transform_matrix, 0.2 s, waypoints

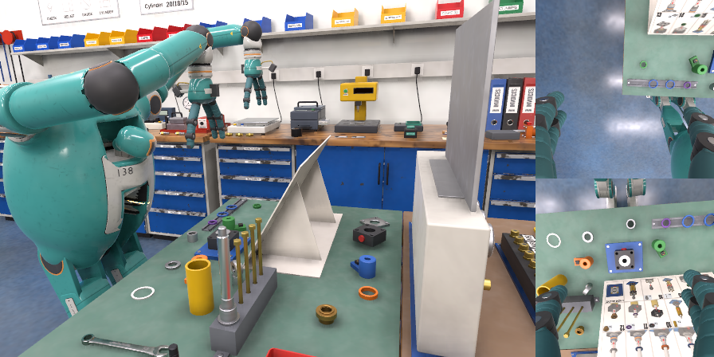R 369 12 308, 0 0 -100, 0 100 0, 126, tips 0 -74 146, 12 72 147, -12 72 147. L 344 421 363, 0 0 -100, 0 -100 0, 126, tips 0 75 145, 12 -74 147, -12 -74 147. Base. Camera 856 -838 457, -34 90 -26, 94 34 -4
right matrix: -1.000 0.004 0.001 0.369 0.004 1.000 -0.004 0.012 -0.001 -0.004 -1.000 0.308; gripper: 0.126; thumb: 0.000 -0.074 0.146; index: 0.012 0.072 0.147; middle: -0.012 0.072 0.147
left matrix: 1.000 0.000 0.002 0.344 0.000 -1.000 0.000 0.421 0.002 0.000 -1.000 0.363; gripper: 0.126; thumb: 0.000 0.075 0.145; index: 0.012 -0.074 0.147; middle: -0.012 -0.074 0.147
base: 0.000 0.000 0.000

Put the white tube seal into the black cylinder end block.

right matrix: -1.000 0.003 -0.001 0.364 0.003 1.000 -0.003 -0.020 0.001 -0.003 -1.000 0.281; gripper: 0.106; thumb: 0.000 -0.062 0.145; index: 0.012 0.060 0.146; middle: -0.012 0.060 0.146
left matrix: 1.000 0.000 0.002 0.344 0.000 -1.000 0.001 0.420 0.002 -0.001 -1.000 0.363
